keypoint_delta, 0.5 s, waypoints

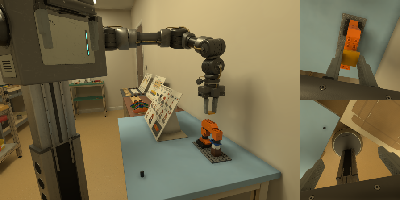R -183 -48 410, 0 100 0, -54 0 -84, 110. L 278 236 730, 0 100 0, 98 0 20, 31. Camera 439, -1 23 97, 100 3 0

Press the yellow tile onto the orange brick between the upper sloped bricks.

R500500500 L500522500491501499513501504
